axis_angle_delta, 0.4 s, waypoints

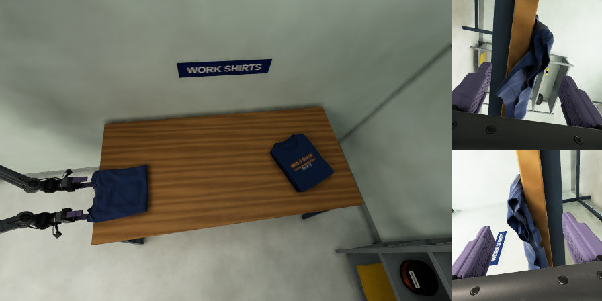R 418 -93 2, 100 -1 1, 1 0 -100, 87. L 420 98 2, 100 -1 0, 0 0 100, 86. Base. Camera 1056 -402 1271, 14 42 -89, 98 -16 8

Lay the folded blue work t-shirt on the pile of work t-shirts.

right position: 2.8 0.2 0.2; rotation: 0.38 0.57 -0.73 0.7
left position: 2.8 -0.1 0.1
